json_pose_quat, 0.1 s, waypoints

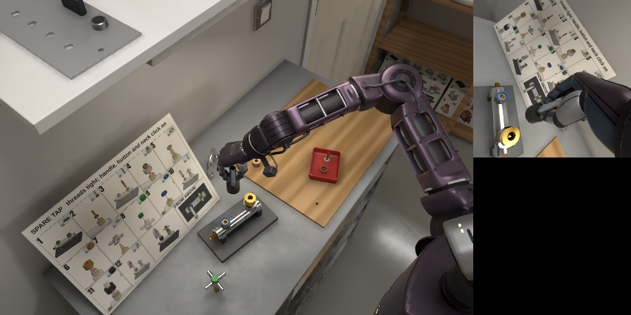R 545 -40 186, 2 -2 -100, 85 52 1, 9, tips 13 26 105, 20 48 105, 6 47 106, -8 34 48, -18 34 44. Base. Camera 193 365 965, 39 -47 -79, -78 -63 -1
{"arm": {"position": [0.545, -0.040, 0.186], "rotation": [0.012, 0.488, 0.873, -0.002], "gripper": 0.009, "thumb": [0.013, 0.026, 0.105], "index": [0.020, 0.048, 0.105], "middle": [0.006, 0.047, 0.106], "ring": [-0.008, 0.034, 0.048], "little": [-0.018, 0.034, 0.044]}, "base": [0.000, 0.000, 0.000]}

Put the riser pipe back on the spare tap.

{"arm": {"position": [0.520, 0.022, 0.159], "rotation": [0.010, 0.371, 0.928, -0.005], "gripper": 0.000, "thumb": [0.013, 0.036, 0.102], "index": [0.019, 0.043, 0.104], "middle": [0.005, 0.041, 0.103], "ring": [-0.009, 0.034, 0.049]}}
